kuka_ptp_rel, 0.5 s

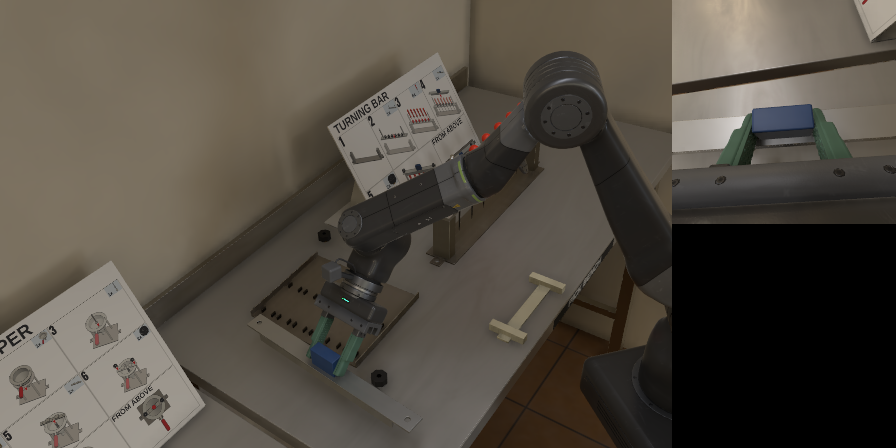R joints -68 42 79 55 47 87, 191 584 87, -41 57 -71, 81 59 0, 52. Torso joints 405. Base. Camera -615 655 962, 80 -11 -59, -20 -98 -9

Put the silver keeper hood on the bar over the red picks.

PTP_REL {A1 1.03, A2 -1.18, A3 1.05, A4 0.72, A5 -0.04, A6 -0.22}
GRIP(40.9)
